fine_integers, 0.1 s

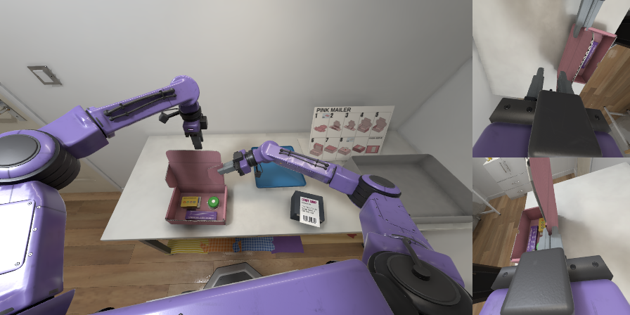R 513 -14 179, 3 91 -42, 99 -9 -10, 5. L 580 59 289, 0 0 -100, -99 13 0, 30. Base. Head -9 50. Camera 126 -15 726, 63 -10 -77, -16 -99 0
51287,-1408,17896,-16204,-13908,-9290,487,57954,5923,28863,20772,-23557,37,3044,0,0,0,-1635,8812

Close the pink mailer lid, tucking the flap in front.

51281,-1244,17901,-16199,-13925,-9274,0,57989,6019,28846,20771,-23557,35,3044,-3,-1,1,-1624,8811
